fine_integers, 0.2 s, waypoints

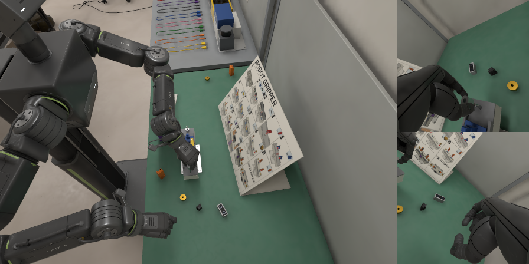R 360 -440 202, 0 0 -100, 100 1 0, 9, tips 15 24 91, 15 54 91, 5 37 62, -8 34 56, -18 33 50. L 444 -225 139, 0 0 -100, -71 70 0, 5, tips 14 -27 104, 13 -51 105, 6 -37 56, -9 -35 50, -18 -34 46. Base. Camera 501 -599 912, -1 56 -83, 99 -8 -7
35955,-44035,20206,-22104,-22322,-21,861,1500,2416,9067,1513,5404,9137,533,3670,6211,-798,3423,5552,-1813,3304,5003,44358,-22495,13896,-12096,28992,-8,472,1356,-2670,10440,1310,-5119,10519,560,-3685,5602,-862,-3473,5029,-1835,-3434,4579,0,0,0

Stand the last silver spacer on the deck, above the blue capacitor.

35953,-44034,20219,-22114,-22332,-43,894,1506,2376,9066,1512,5386,9132,533,3643,6198,-798,3424,5564,-1778,3301,4946,44402,-22525,13312,-12105,28979,-7,0,1414,-3147,10331,1367,-4659,10396,557,-3691,5621,-870,-3468,5030,-1803,-3437,4589,3,8,0
